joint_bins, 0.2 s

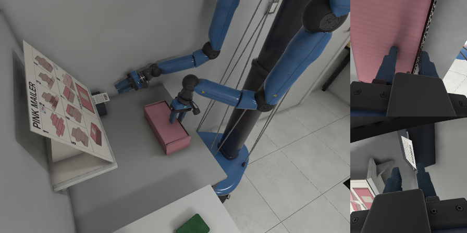R joints 16 -3 79 71 -15 15, 600 -304 109, 95 -1 -31, -31 0 -95, 30. L joints -39 -1 100 -9 -89 -51, 406 -3 89, 24 0 -97, -97 -2 -24, 40. Torso joints 789. Base. Camera 772 572 875, -35 -56 -75, -89 45 8

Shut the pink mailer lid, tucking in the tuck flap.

128 129 126 128 128 128 80 129 130 126 128 128 127 61 128 128 128 128
